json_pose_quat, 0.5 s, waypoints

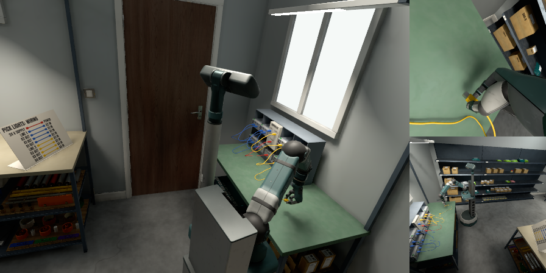R 536 225 81, -13 53 -84, -15 -84 -52, 5, tips 18 30 125, 16 55 126, 7 45 63. Base. Camera -440 -445 918, 45 79 -41, 89 -45 10
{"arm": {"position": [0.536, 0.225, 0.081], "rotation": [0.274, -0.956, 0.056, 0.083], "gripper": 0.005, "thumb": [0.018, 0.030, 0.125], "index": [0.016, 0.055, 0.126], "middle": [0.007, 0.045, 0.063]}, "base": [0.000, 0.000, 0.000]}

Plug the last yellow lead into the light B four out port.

{"arm": {"position": [0.579, 0.220, 0.031], "rotation": [0.278, -0.955, 0.074, 0.074], "gripper": 0.000, "thumb": [0.018, 0.050, 0.119], "index": [0.020, 0.037, 0.118]}}
